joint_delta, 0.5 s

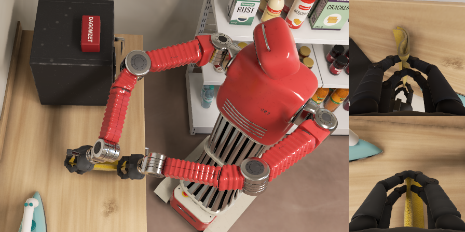R joints 101 29 -117 65 -111 77 -3, 710 -365 994, 31 -50 -81, -73 -67 14, 0, tips 18 -2 147, 18 7 149, -18 14 146, -18 -3 146. L joints 97 -4 -107 61 -65 45 105, 580 -214 992, 11 -55 -83, 69 64 -34, 1, tips 18 2 147, 18 -15 147, -18 -3 147, -18 6 147. Torso joints 468. Camera 1056 229 2513, -45 -26 -86, -66 74 12

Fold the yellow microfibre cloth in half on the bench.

R417373512290511459442501t500531478i500454464m500459473r500539469 L421513530395528527364499t501471479i500542472m500542465r500459468
